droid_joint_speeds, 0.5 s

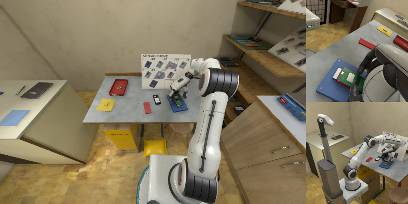R joints 10 39 77 -10 114 -155, 578 -8 37, -22 -6 -97, -28 96 0, 19, tips 24 37 155, 24 94 157, 9 62 96, -14 59 85, -30 57 77. Torso joints 489. Base. Head 3 49. Camera 20 160 650, 65 3 -76, 5 -100 0

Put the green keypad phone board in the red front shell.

[0.01, -0.02, 0.06, 0.06, -0.09, -0.02, 0.97, 0.000, 0.000, 0.000, 0.000, 0.000, 0.000, 0.000, 0.000, 0.000, 0.000, 0.000, 0.000, 0.000, 0.000, 0.000, 0.000, 0.000, 0.000, 0.000, 0.00, 0.00]
